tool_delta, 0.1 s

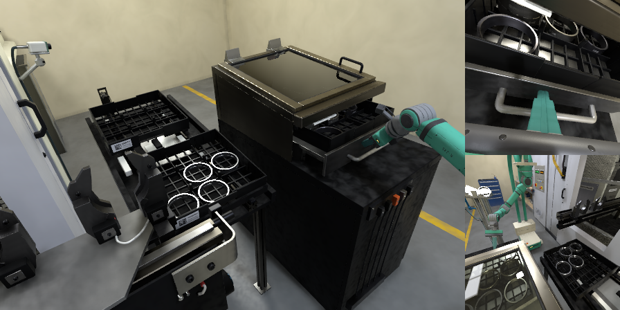R 478 598 958, -17 71 68, 83 -27 48, 0. Camera 1429, -5 54 84, 100 9 0

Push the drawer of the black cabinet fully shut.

R534496530500501500500
